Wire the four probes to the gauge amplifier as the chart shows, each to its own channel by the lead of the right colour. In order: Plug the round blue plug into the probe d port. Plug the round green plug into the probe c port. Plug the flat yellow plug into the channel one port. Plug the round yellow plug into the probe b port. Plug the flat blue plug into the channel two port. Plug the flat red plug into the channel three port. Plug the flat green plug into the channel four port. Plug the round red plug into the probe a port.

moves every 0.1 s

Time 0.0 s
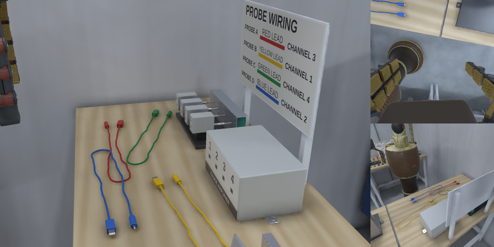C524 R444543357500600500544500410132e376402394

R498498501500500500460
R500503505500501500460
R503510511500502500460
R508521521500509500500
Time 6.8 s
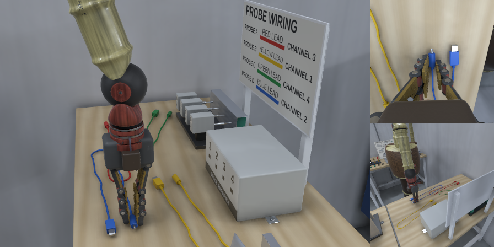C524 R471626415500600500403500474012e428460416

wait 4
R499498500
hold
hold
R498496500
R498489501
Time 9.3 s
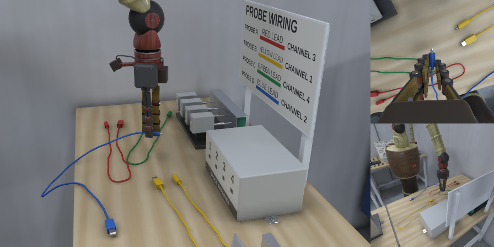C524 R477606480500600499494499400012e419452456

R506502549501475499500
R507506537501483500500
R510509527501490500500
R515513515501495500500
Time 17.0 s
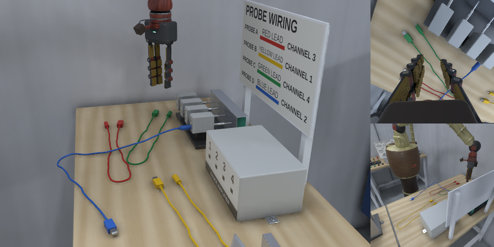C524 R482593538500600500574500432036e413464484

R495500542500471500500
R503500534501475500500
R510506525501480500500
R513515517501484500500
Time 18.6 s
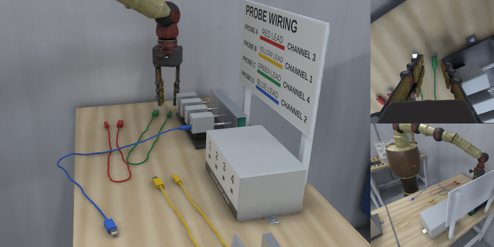C524 R486616560500600500598500481036e413507493

hold
hold
hold
hold
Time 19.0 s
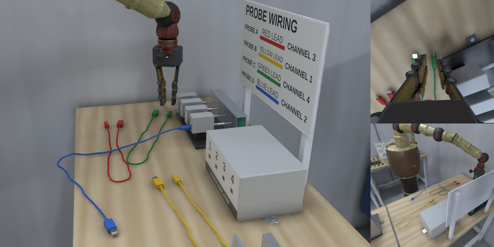C524 R486616560500600500598500481022e413507493

R497498496
R497500491
R496502486
R496505483
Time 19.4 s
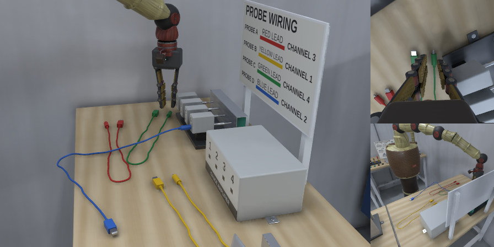C524 R485618557500600499598500481022e414504493

R497509484
R497513488
R498512494
R498510496
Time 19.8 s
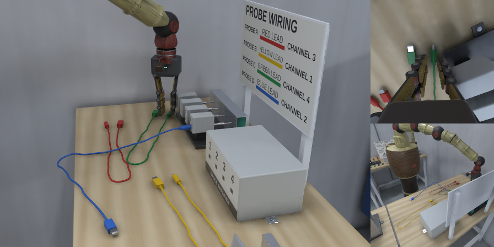C524 R485624554500600499598500481022e414505492

R499506497501500500497
R499504497
R498504496
R498503496
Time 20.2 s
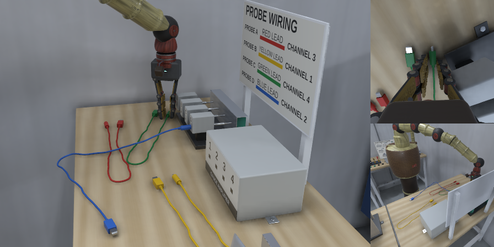C524 R485626554501600500598499481018e414508491

R499499497501501500481
hold
hold
R498498498
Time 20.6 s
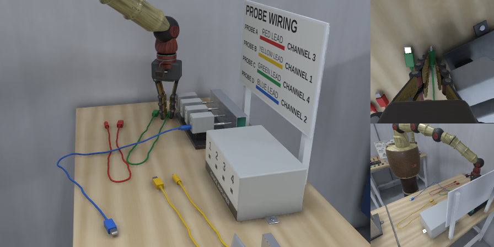C524 R485626554500600500598500480012e415508491

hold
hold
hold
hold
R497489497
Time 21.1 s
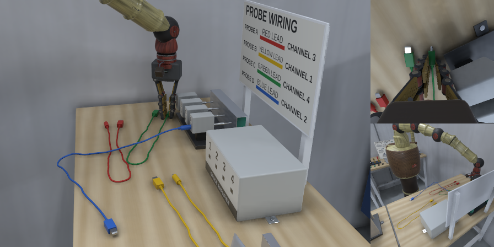C524 R485626554500600500598500480012e415508491

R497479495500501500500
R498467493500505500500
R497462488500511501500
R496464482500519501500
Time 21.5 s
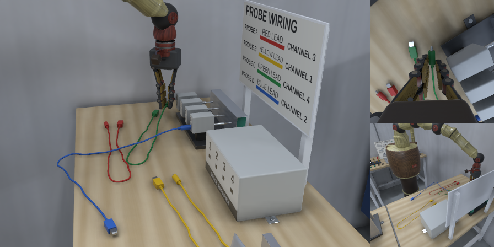C524 R484614551500600501595500469014e415493490

R495470475499524501500
R494479468499528500500
R493484462500531500500
R491490454500535501500
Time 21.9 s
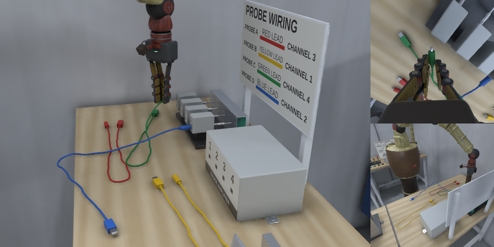C524 R482607537501600501574500433012e415475485

R490495448500537501500
R491499449499536501500
R494502455499532501500
R499507467499524501500
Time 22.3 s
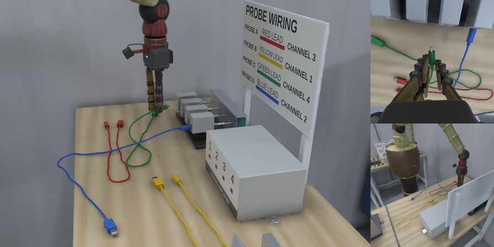C524 R479607518500600500533500406012e416464476

R504511478500515500500
R511515491500508500500
R518514500
R517509503
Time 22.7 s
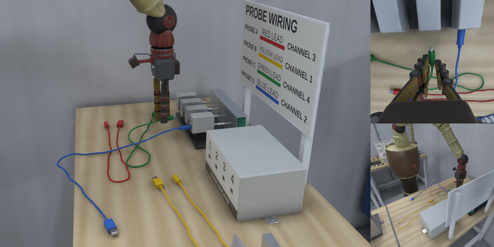C524 R484614515499600500523500403012e419470474

R512502502500500499500
R506497500
hold
hold
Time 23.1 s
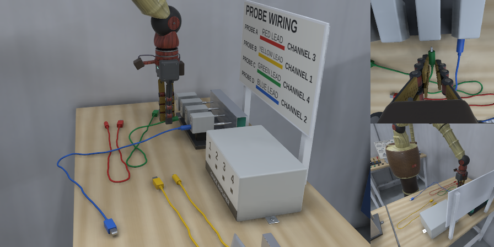C524 R487614516500600500523500403012e421472474

hold
hold
hold
hold
hold
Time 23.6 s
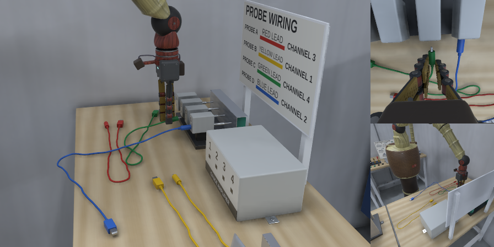C524 R487614516500600500523500403012e421472474

hold
R500498499500500501500
R502499499499500503500
R504499500499500506500
R505499500498500507500
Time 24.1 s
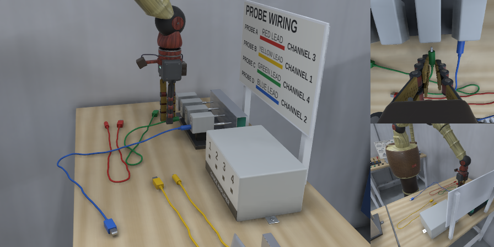C524 R488614516496600499523500403012e422476474

R505499500499500507500
R503499500499500504500
R503498500
R504497500500500500500
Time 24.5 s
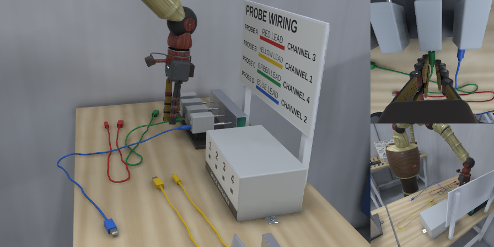C524 R490615516489599497523500403012e424481474

R504498500
R505498500
R505498500
R506497500
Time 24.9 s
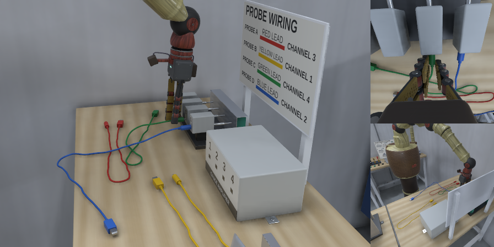C524 R491614517488599497523500403012e425484474

R507497500
R509496501
R509496501
R510496501
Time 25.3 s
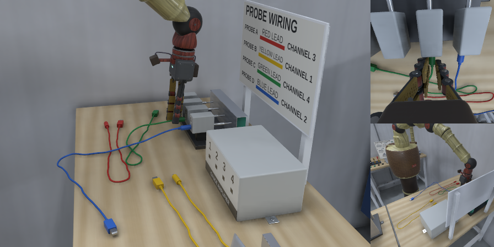C524 R492615517487599497523500403012e426487474

R511495501
R510495501
R511495501
R513495502
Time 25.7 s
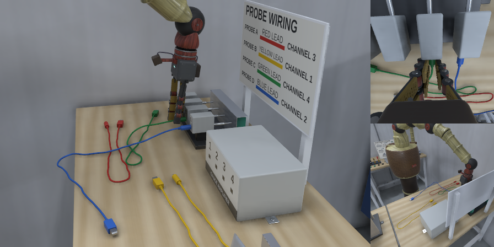C524 R493615517486599497523500403012e426489474

R514494502
R514494502
R500498499500500501500
hold
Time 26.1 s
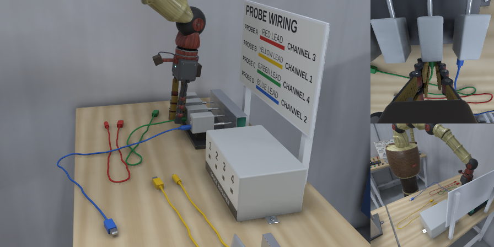C524 R494615518486599496523499403012e427491474

hold
hold
hold
hold
R499499498
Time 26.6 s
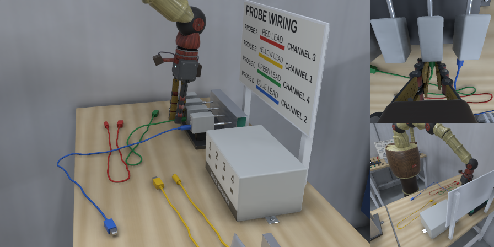C524 R494615518486599496523499403012e426489474

R497499498
hold
hold
R498497498500500500500
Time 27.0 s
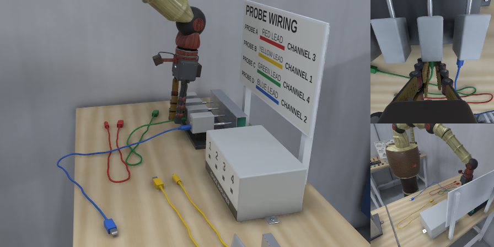C524 R494615518487599496523500403012e426488474

hold
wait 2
R498497498500500500515
hold
hold
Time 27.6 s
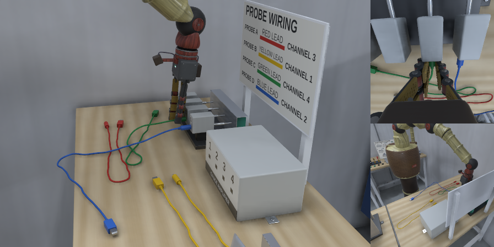C524 R494615518487599496523499403012e426488474

hold
hold
hold
hold
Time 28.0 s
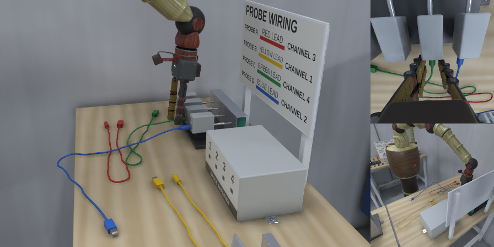C524 R493614518487599496523499403027e426488474

R498493498
R495485497501500499513
R493479490501500498500
R493478481501499497500
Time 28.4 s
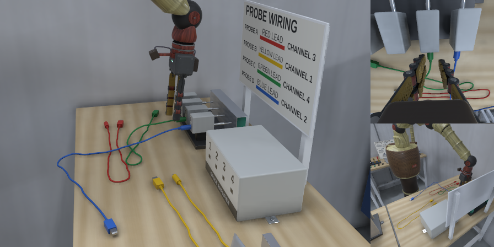C524 R492609515489599497523500403031e425480473

R493483467502490497500
R493489456503479496500
R493494450504469496500
R493496449504462496500
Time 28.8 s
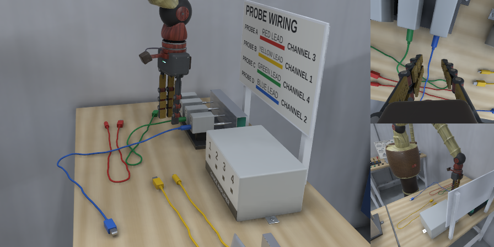C524 R489605498495600500555502416040e423464465

R493498449502458497500
R493500449501457497500
R494500450501457497500
R493500449500457499500
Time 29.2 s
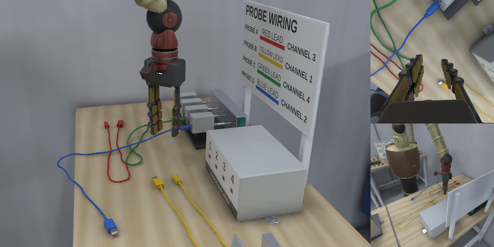C524 R486606477500600501593500464040e423456453

R493501449500457500500
R493503450500458500500
R493506453499461500500
R493510457499465499500
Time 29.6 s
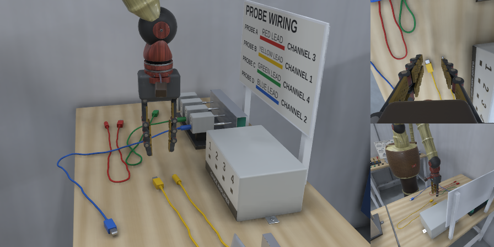C524 R483608456499600501598500521040e424453442

R495515466499475500500
R496518476500486500500
R497516486500494500500
R497512492
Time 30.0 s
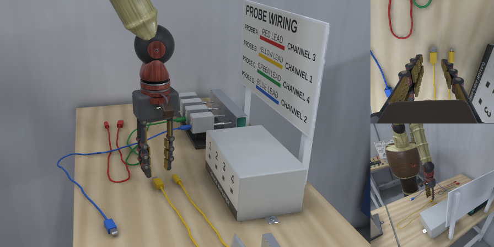C524 R482616447499600501592500540040e426457436

R498505497
R498501499
hold
hold
hold
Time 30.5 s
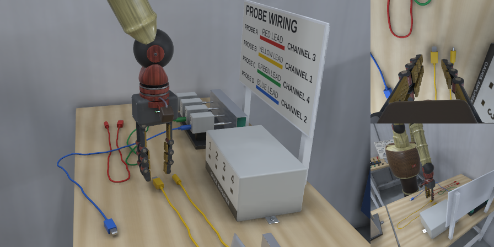C524 R482617447499600501592500539040e427458436

hold
R499498501
hold
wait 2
R500504498499500500491
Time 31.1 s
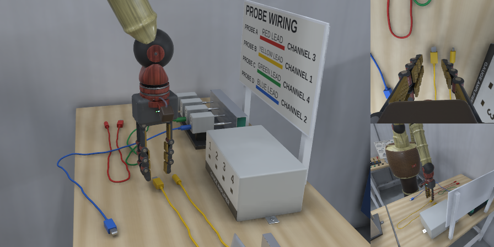C524 R482617447499600501592500539040e427458436

R501510495
R501515495
R500515497
R499512499500501499500
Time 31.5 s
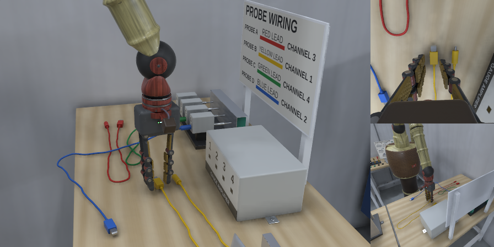C524 R483623445499600500592501539031e429463435

R499508500500501499497
R499505500
R498504500
R498502500
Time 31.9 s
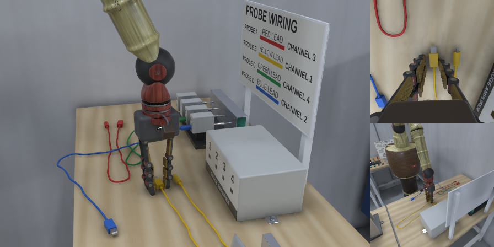C524 R483626445500600500592500539028e429466436

hold
R499500500500500500490
R499500500500500500490
R498500500500500500474
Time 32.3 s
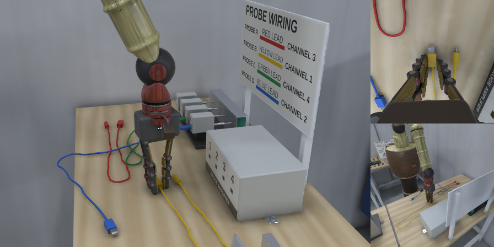C524 R483626445500600500592500539018e429466436

hold
hold
hold
hold
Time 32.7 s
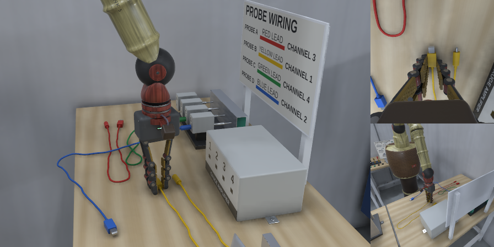C524 R483626445500600500592500539017e429466436

hold
R499490501
R499480502500502500500
R502472503500515500500
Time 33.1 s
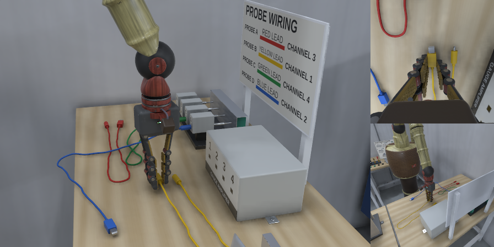C524 R483621446500600500593500536017e428463436

R501472504500530500500
R503474505500540500500
R503478506500544501500
R505480507500546501500
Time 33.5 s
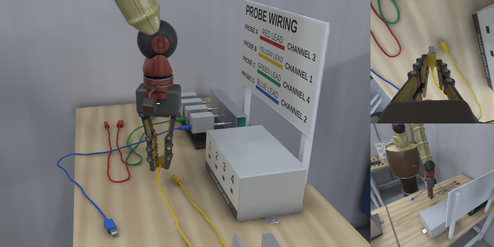C524 R485612448500600500598500478017e426456436

R506482510500547500500
R508486513500547500500
R511491515500547500500
R512499513500547500500
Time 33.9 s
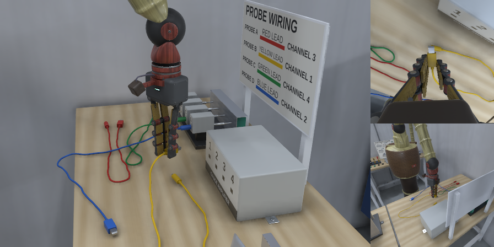C524 R488607453500600500568500427017e426454439

R514507511500544500500
R517513509501533500500
R520516507501521499500
R517511504500510499500
